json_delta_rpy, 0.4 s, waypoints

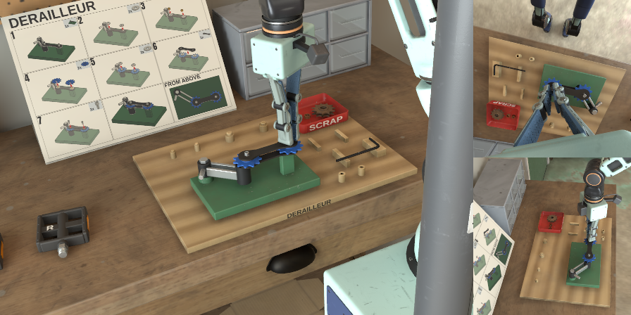R 438 37 993, 0 0 -100, -47 88 0, 6. Base. Camera -425 452 1555, 79 -29 -53, -40 -91 -9

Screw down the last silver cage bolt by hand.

{"arm": {"rotation": {"roll": 0.2, "pitch": 0.1, "yaw": 31.2}, "grip": 0.15}, "base": {"forward": 0.0, "left": -0.1, "turn_left": 0.0}}
